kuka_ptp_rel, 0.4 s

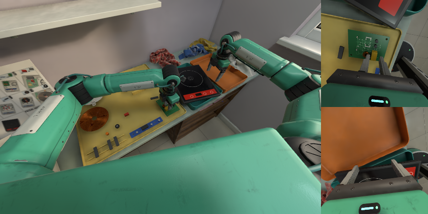R joints 68 61 -65 87 -101 94 109, 619 -470 885, 0 0 -100, -100 -7 0, 100. L joints 77 3 -88 99 -103 94 25, 450 -122 859, 0 0 -100, -94 -34 0, 28. Torso joints 581. Base. Camera 125 -16 1359, 54 -11 -83, -20 -98 0

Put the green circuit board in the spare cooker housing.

L: PTP_REL {A1 -0.03, A2 0.18, A3 -0.01, A4 0.14, A5 -0.02, A6 -0.02, A7 -0.04}
